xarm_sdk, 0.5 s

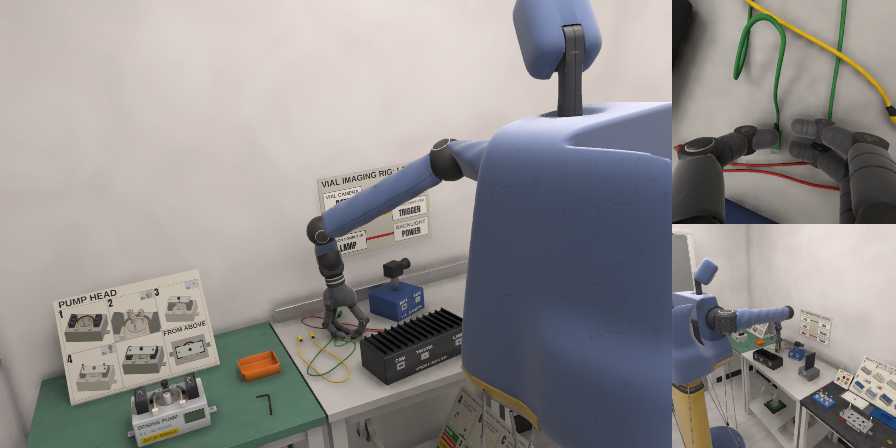R 850 -40 8, -14 -7 -99, 88 44 -16, 12, tips 0 -18 158, 15 17 160, -15 16 160. Base. Camera -505 833 860, 81 -52 -29, -56 -82 -11
arm.set_servo_cartesian([850.3, -40.3, 8.4, -171.0, 0.3, 116.5])
arm.set_gripper_position(66)
arm.move_thumb(0.0, -17.8, 157.8)
arm.move_index(15.2, 16.5, 160.2)
arm.move_middle(-15.2, 16.4, 160.0)
base.move(0.0, 0.0, 0.0)

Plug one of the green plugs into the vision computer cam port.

arm.set_servo_cartesian([835.6, -44.6, 3.8, -175.5, 0.0, 117.7])
arm.set_gripper_position(83)
arm.move_thumb(0.0, -20.6, 161.0)
arm.move_index(15.2, 17.2, 160.5)
arm.move_middle(-15.2, 16.8, 160.1)
base.move(-0.1, -0.1, 0.0)
